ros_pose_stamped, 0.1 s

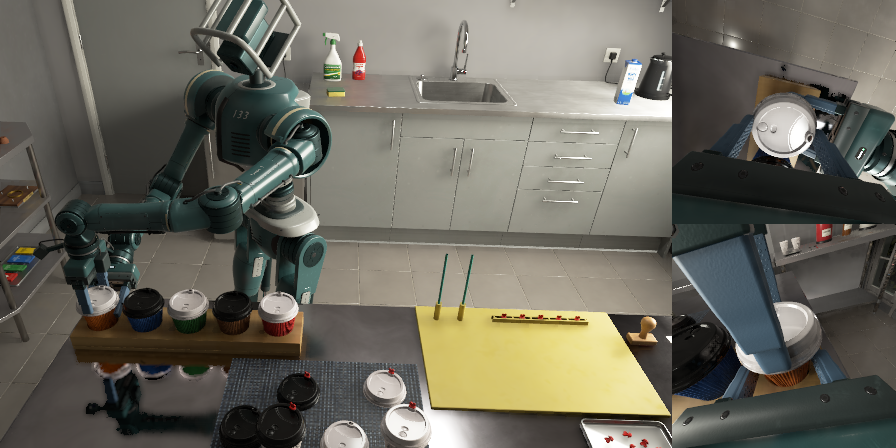R 582 140 66, 62 69 -37, 74 -67 0, 64. L 588 145 118, 0 0 -100, -67 -75 0, 82. Base. Camera 808 1206 898, -57 -64 -52, -75 66 3
right_pose: {position: {x: 0.5822, y: 0.1400, z: 0.0657}, orientation: {x: -0.756, y: -0.337, z: -0.512, w: 0.229}}
right_gripper: {position: 0.0637}
left_pose: {position: {x: 0.5881, y: 0.1454, z: 0.1178}, orientation: {x: 0.934, y: -0.357, z: 0.003, w: 0.001}}
left_gripper: {position: 0.0817}
base: {forward: 0.0000, left: 0.0000, turn_left: 0.000}

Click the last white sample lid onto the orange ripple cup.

right_pose: {position: {x: 0.5822, y: 0.1401, z: 0.0656}, orientation: {x: -0.756, y: -0.337, z: -0.512, w: 0.229}}
right_gripper: {position: 0.0557}
left_pose: {position: {x: 0.5882, y: 0.1454, z: 0.1078}, orientation: {x: 0.934, y: -0.357, z: 0.001, w: 0.002}}
left_gripper: {position: 0.0734}
base: {forward: -0.0002, left: 0.0000, turn_left: 0.000}
